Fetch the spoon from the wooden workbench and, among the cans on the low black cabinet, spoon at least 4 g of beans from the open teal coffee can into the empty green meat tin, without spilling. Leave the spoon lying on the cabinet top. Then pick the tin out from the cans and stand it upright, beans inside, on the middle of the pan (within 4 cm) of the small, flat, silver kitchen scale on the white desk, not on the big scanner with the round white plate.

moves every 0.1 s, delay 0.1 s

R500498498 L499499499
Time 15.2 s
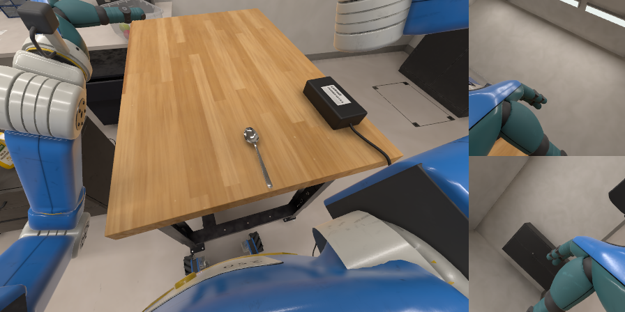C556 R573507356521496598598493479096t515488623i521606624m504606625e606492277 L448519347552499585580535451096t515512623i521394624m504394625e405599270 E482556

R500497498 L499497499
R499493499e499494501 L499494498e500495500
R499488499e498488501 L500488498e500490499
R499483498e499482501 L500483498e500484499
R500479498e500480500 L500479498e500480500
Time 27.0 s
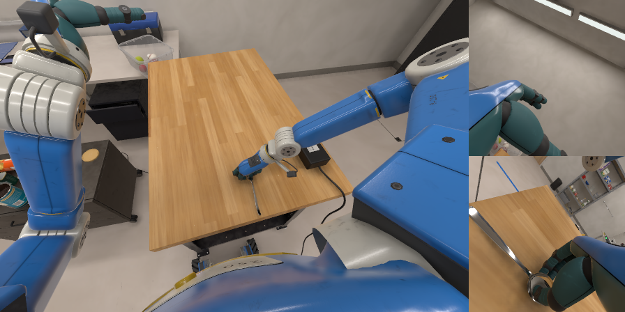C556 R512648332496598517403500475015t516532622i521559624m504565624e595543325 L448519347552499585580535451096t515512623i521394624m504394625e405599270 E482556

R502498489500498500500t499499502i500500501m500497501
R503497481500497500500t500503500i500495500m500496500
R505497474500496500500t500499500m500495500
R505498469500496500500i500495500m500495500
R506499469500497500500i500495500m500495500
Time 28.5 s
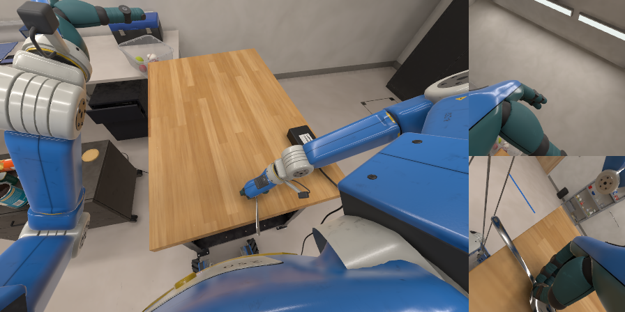C556 R516647312494598517405500467005t514532624i520549624m504554625e605549317 L448519347552499585580535451096t515512623i521394624m504394625e405599270 E482556

R503500491500493500500t502508498i500495498m500497499
R503500490500493500500t502505499i500496498
R502500493500495500500
R501500496t502505499i500495499
Rt502507498m500498499
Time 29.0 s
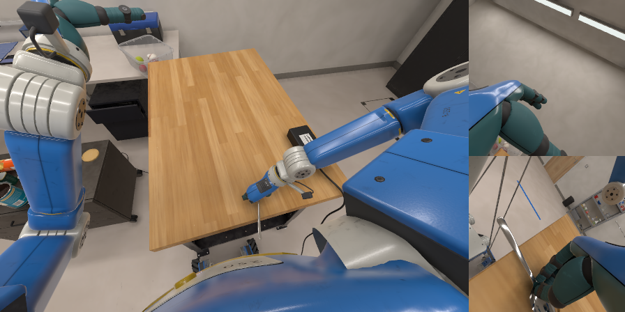C556 R517647309493598516409500458001t514534624i521548625m504552624e604546319 L448519347552499585580535451096t515512623i521394624m504394625e405599270 E482556

Rt503508498i499494498m500497499
Rt503509498i499493497
R499499498t502506498i499496498m500498499
R497499497t500501500i500499500m500500499
R495497497t500498500i500502500m500502500
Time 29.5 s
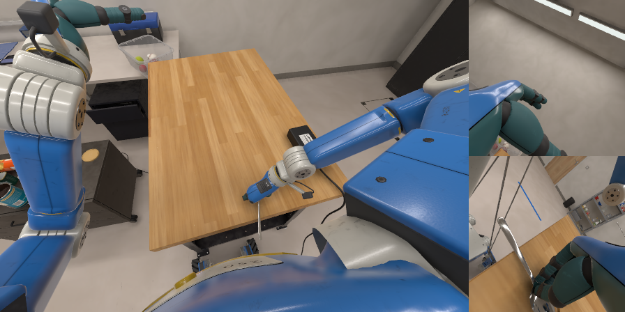C556 R517647309493598516409500458000t513535624i521547625m504552625e604546319 L448519347552499585580535451096t515512623i521394624m504394625e405599270 E482556

R493492496t500496500i500504500m500504500
R493487496t500493500i501509500m500510500
R494481497501499501500t501481500i501528501m500516500
R495479499504497502500t501477501i500528501m500526501
R491480502510492506500t502484500i499521500
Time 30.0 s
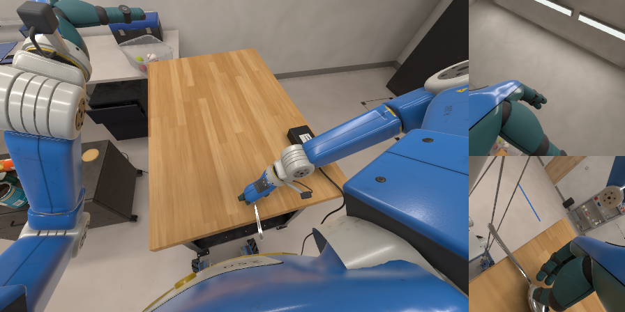C556 R514642307492598517410500457027t514523624i522565626m504565624e604544318 L448519347552499585580535451096t515512623i521394624m504394625e405599270 E482556

R485484503517487511500t501493500i499512499
R481491506524483516500
R479495506529481519500
R481495506533480519500i500501500m500501500
R485492505536481518500
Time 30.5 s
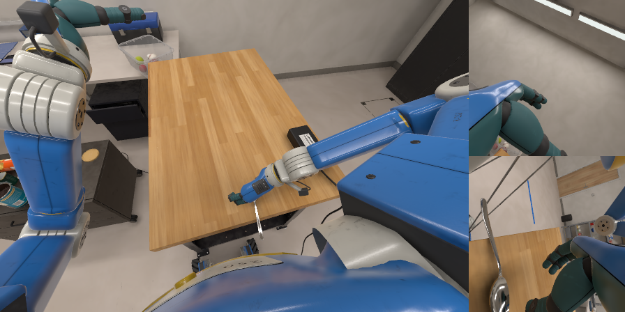C556 R505636312461580545424501434056t515511624i521582625m504582625e610553312 L448519347553499585580535451096t515512623i521394624m504394625e405599270 E482556

R490490504538483517500
R495489502539485515500
R501488499540486512500
R506488496541487509500
R512489493542489506500
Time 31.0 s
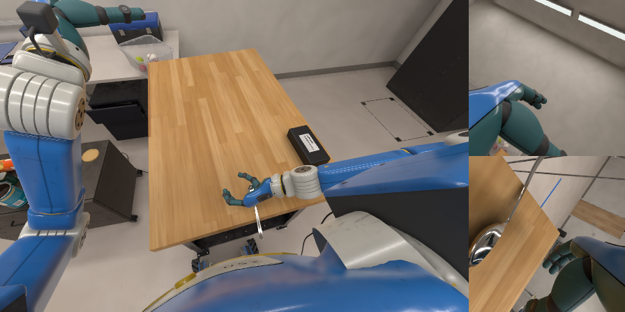C556 R500630314431532565441528424056t515511624i521582625m504582625e619566295 L448519347553499585580535451096t515512623i521394624m504394625e405599270 E482556

R518491489543489503500
R524494484543489499500
R529498479541489496500
R534503473540488492500
R538508468538487489500
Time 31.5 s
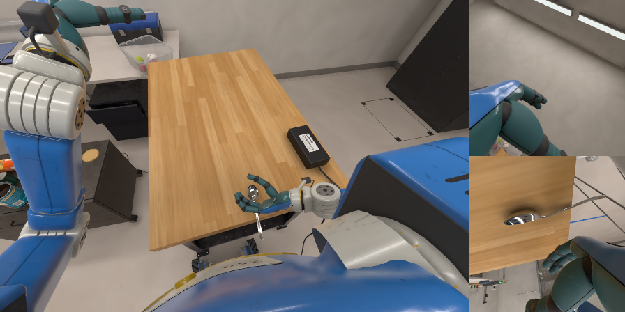C556 R511624307416481550457579457056t515511624i521582625m504582625e628572257 L448519347553499585580535451096t515512623i521394624m504394625e405599270 E482556

R540514464535486487500e504481444
R540520463531485486500e500482451
R538527464526485485500e498485460
R535532465522486486500e495492467
R529533468517487487500
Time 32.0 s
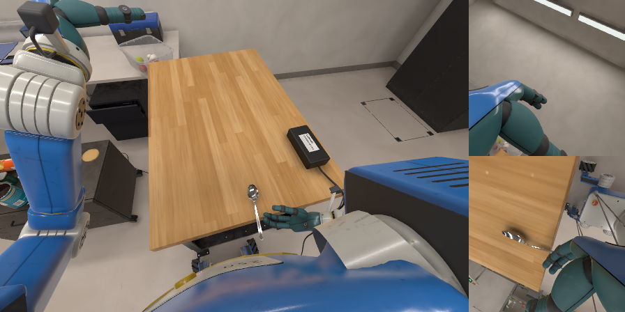C556 R530633290403483518482598497056t515511624i521582625m504582625e628565237 L448519348553499585580535451096t515512623i521394624m504394625e405599270 E482556

R521532475514489489500
R507529485509492493500
R495525494505496496500
R488519501
R488513503
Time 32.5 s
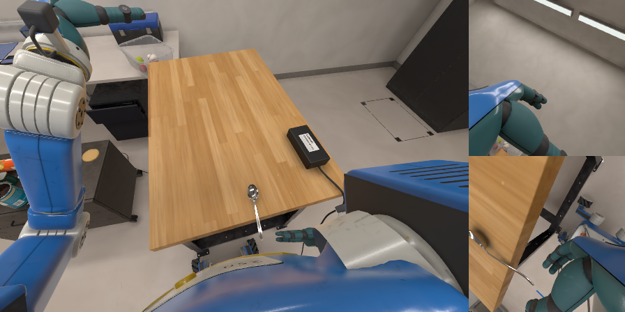C556 R537651279400497499497599517056t515511624i521582625m504582625e625570231 L448519348552499585580535451096t515512623i521394624m504394625e405599270 E482556

R493506502
hold
hold
R493498501t500503500i500498500m500498500
R486498503t500513500i500488500m500488500
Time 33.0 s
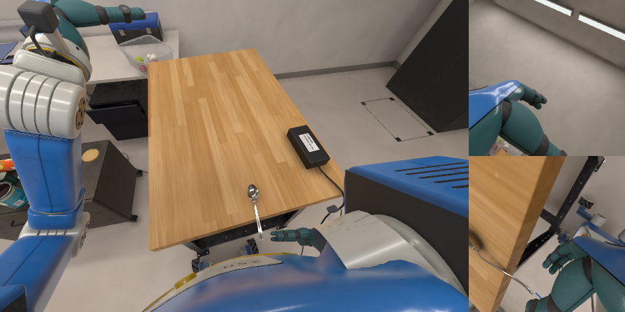C556 R534654280400498499498599517056t515511624i521582625m504582625e625573233 L448519348552499585580535451096t515512623i521394624m504394625e405599270 E482556

R481498506
R479497507t500503500i500496500m500495500
R480497506t501507499i500496499m500498499
R482498504t500502500i500497500m500497500
R487499503
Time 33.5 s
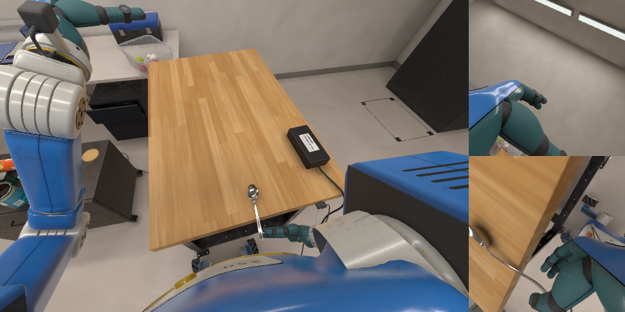C556 R526653283400498499498599517037t515521624i521573625m504573625e626576241 L448519348552499585580535451096t515512623i521394624m504394625e405599270 E482556

R491499502i500501500m500500501
R495498500t501512498i500494499m500497499
Rt500499500i500501500m500499500
R499499499t501506499i500495500m500496499
Rt500495501i500502501m500500501
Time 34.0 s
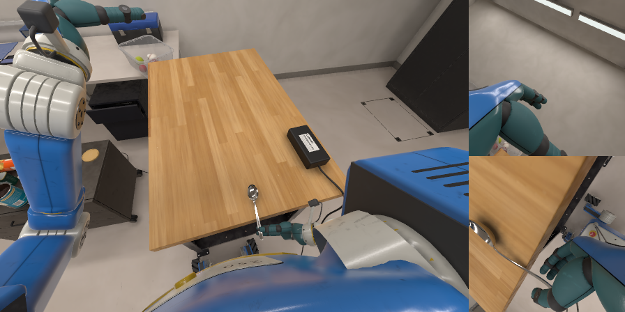C556 R522653284400498499498599517023t516530623i521567624m504569625e626578246 L448519348552499585580535451096t515512623i521394624m504394625e405599270 E482556

Rt500497501
hold
Rt500504500i500495500m500494500
Ri500495500
Ri500495500m500494500
Rt500504500i500495500m500494500
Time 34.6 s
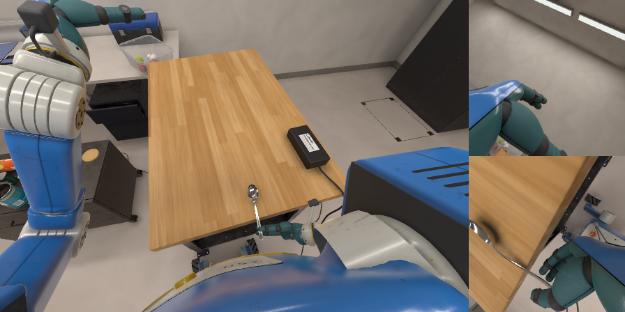C556 R521653284400498499498599517020t516529624i521564625m504563626e625578247 L448519348552499585580535451096t515512623i521394624m504394625e405599270 E482556

Rt500503500i500495500m500494500
Rt500503500i500495500m500494499
Rt499504500i500495500m500494499
Rt499504500i500495500m500494500
Rt500504500i500494500m500495500
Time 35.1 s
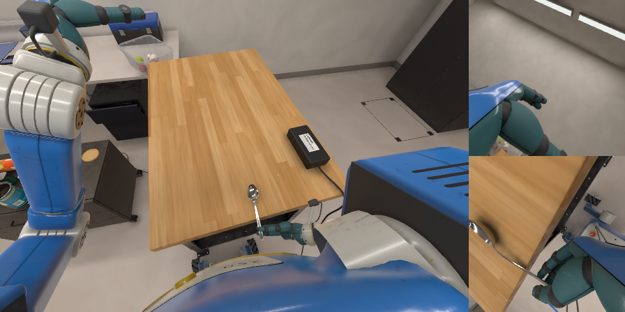C556 R521653284400498499498599517008t515534624i521558626m504555625e625578247 L448519348552499585580535451096t515512623i521394624m504394625e405599270 E482556

Rt500504500i500494500m500496500
Rt500505500i500495500
Rt500501500m500499500
Rt501510496i499492496m501495497
Rt503521490i498485492m501491495
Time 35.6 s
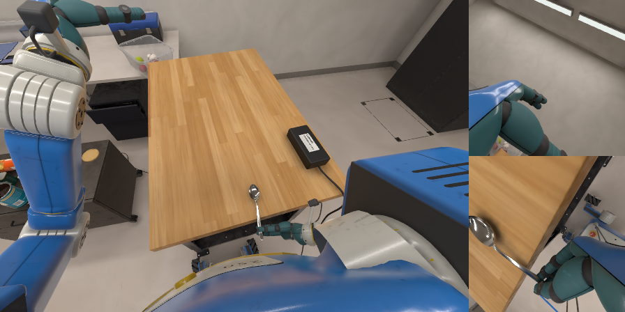C556 R521653284400498499498599517000t515537625i521552626m504552626e625578247 L448519348552499585580535451096t515512623i521394624m504394625e405599270 E482556

Rt504530486i498481490m501489494
Ri499482491
Rt504528487
Rt504527487
hold
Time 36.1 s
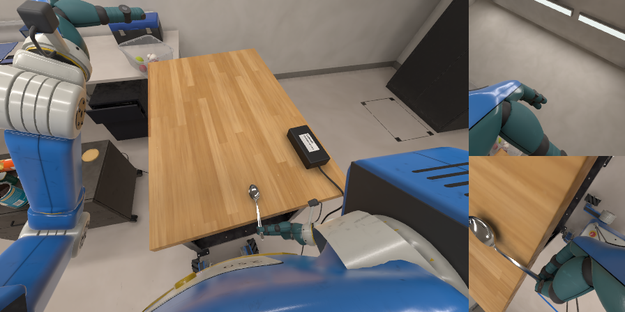C556 R521653284400498499498599517000t515540624i520551625m505551625e625578247 L448519348552499585580535451096t515512623i521394624m504394625e405599270 E482556

hold
R500494499
R499488499
R499481503
R498477508
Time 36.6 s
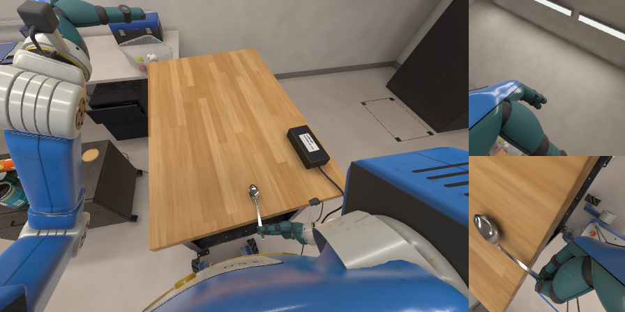C556 R521650284400498499498599517000t516540623i520551625m505550625e626576248 L448519348552499585580535451096t515512623i521394624m504394625e405599270 E482556

R497473514
R497471518
R497474518
R497479515
R497487508
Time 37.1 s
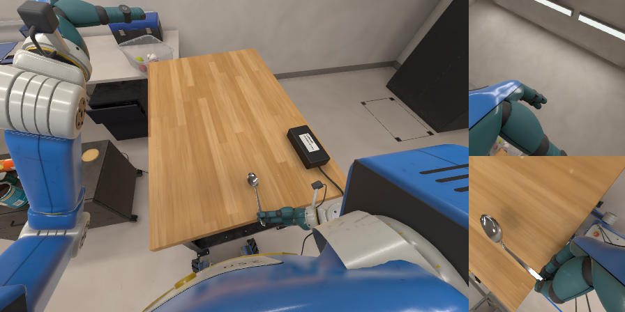C556 R521638292400498499498599516000t516540623i520551625m505550625e630566260 L448519348552499585580535451096t515512623i521394624m504394625e405599270 E482556

hold
hold
R499498498
hold
R496495506499502501500
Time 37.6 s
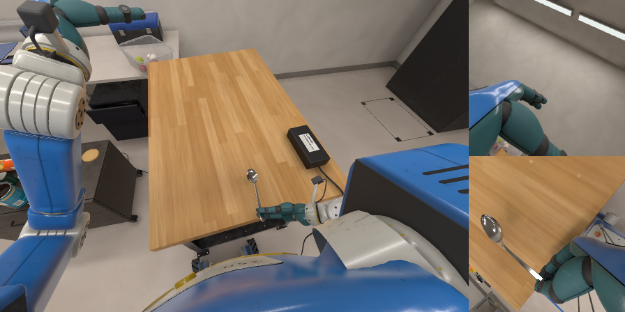C556 R520635294400498499498599517000t516540623i520551625m505550625e630564263 L448519347552499585580535451096t515512623i521394624m504394625e405599270 E482556

R490490518497505504500t502526487
R484484531495509508500e495513511
R480480540493512510500e493515518
R478478544491514511500
R479478543491513510500
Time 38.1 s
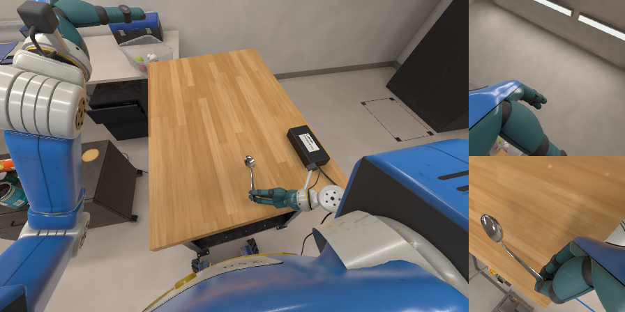C556 R513628309402487514488599509000t516540623i520551625m505550625e628568267 L448519348552499585580535451096t515512623i521394624m504394625e405599270 E482556

R480477542491512509500
R481476544490513509500e485481557
R481474547488514508500e483480552
R480473548487515508500e481482547
R480471548486515507500e480481543
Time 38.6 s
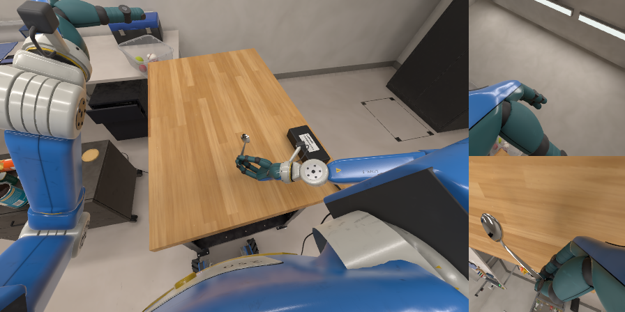C556 R504616333412476540472596494000t516540623i520551625m505550625e621564291 L448519347552499585580535451096t515512623i521394624m504394625e405599270 E482556

R481470548484515506500
R482468547483516505500t501526488
R482464547481518504500
R483462544480519503500
R485459539479520501500
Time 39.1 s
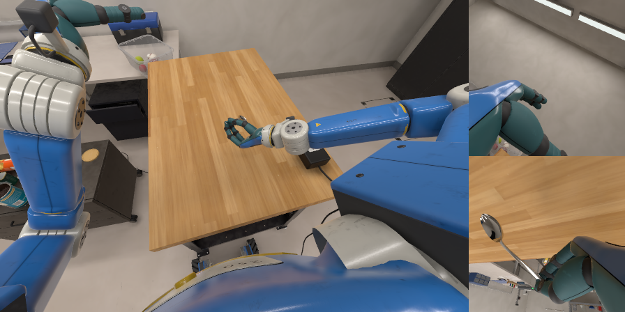C556 R495599362433488573457587475000t516540623i520551625m505550625e607546315 L448519347552499585580535451096t515512623i521394624m504394625e405599270 E482556

R488458532478520499500
R491456525479520498500
R494459518481518498500
R497471510487512499500
R498486503494505499500
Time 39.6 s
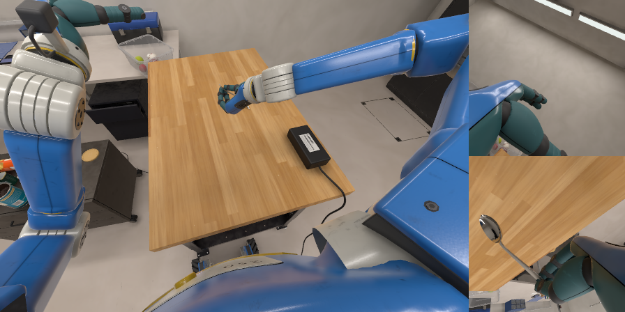C556 R492582375458516590449577462000t516540623i520551625m505550625e597523322 L448519347552499585580535451096t515512623i521394624m504394625e405599270 E482556

hold
hold
hold
hold
B500503499
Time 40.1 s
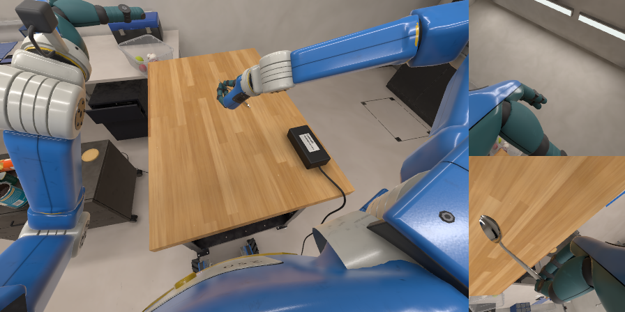C556 R492581375459517590449577462000t516540623i520551625m505550625e595522322 L448519347552499585580535451096t515512623i521394624m504394625e405599270 E482556

B500507499
B499512498
B499516497
R496498497500500500500 B499520496
B499525496
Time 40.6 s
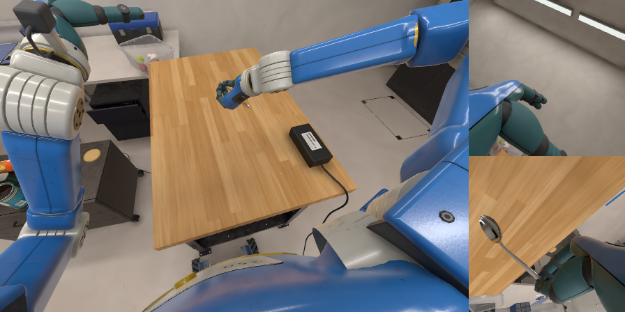C556 R491581375459517590448577462000t516540623i520551625m505550625e594522322 L448519347552499585580535451096t515512623i521394624m504394625e403599269 E482556

R498498498t500526487 B498529495
B498532494
B498536493
B499540493
B498544493
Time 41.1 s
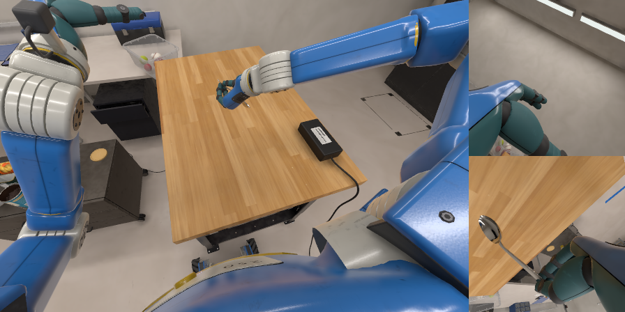C556 R491581375459518590448576461000t515540623i520551625m505550625e596522323 L448519347552499585580535451096t515512623i521394624m504394625e406599270 E482556

B498548492
B498550491
B498554490
B497557490
B497560489
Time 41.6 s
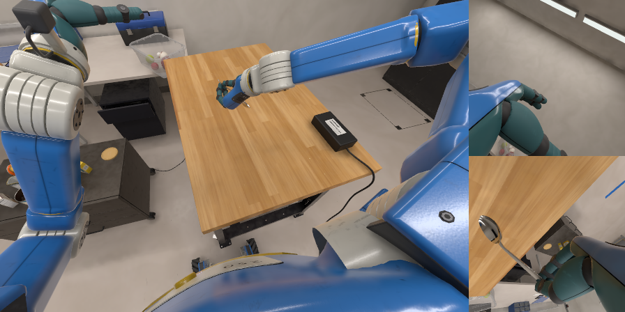C556 R491581375459518590448576461000t515540623i520551625m505550625e597522323 L448519347552499585580535451096t515512623i521394624m504394625e407599270 E482556

B497562489
B497566488
B497568488
B497569488
L498499498 B497571487
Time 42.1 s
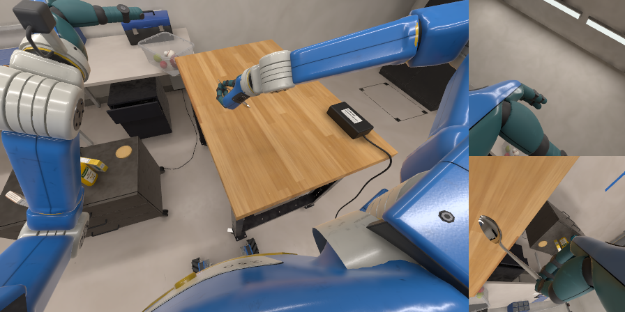C556 R492581375459518590448576461000t515540623i520551625m505550625e598522324 L448519347552499585580535451096t515512623i521394624m504394625e407599270 E482556

B497572487
B497573487
B497576486
B497576486
B497577487
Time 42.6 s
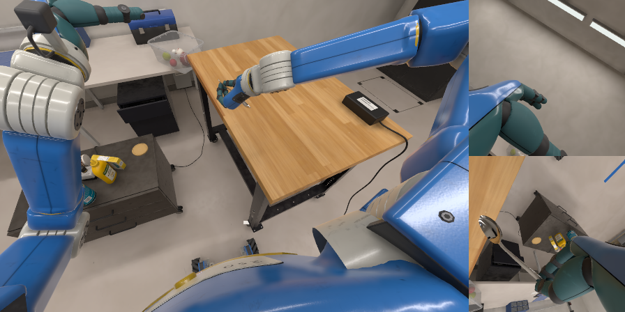C556 R492581375459518590448576462000t515540623i520551625m505550625e598522324 L448519347552499585580535451096t515512623i521394624m504394625e408599271 E482556

B497579486
B497578486
B497578486
B497576486
B497576487
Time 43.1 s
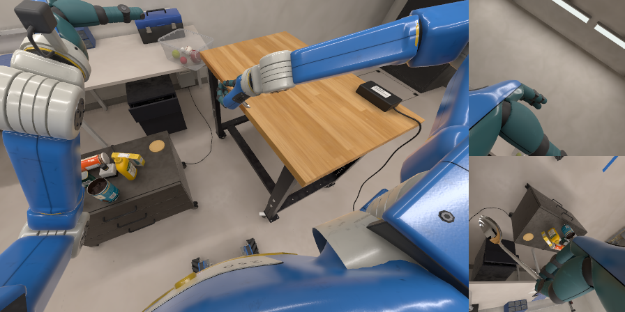C556 R492581375459517590448577462000t515540623i520551625m505550625e596522322 L448519347552499585580535451096t515512623i521394624m504394625e405599270 E482556

B497576487
B497575486
B497574487
B497572488
B497571487
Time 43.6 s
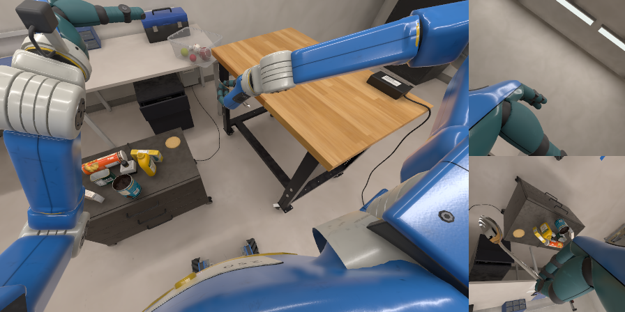C556 R492581375459518590448576462000t515540623i520551625m505550625e596522322 L448519347552499585580535451096t515512623i521394624m504394625e405599270 E482556

Rt500525488m500490494 B497568487
B497567488
B497564489
Rm500491495 B497561489
B497559490
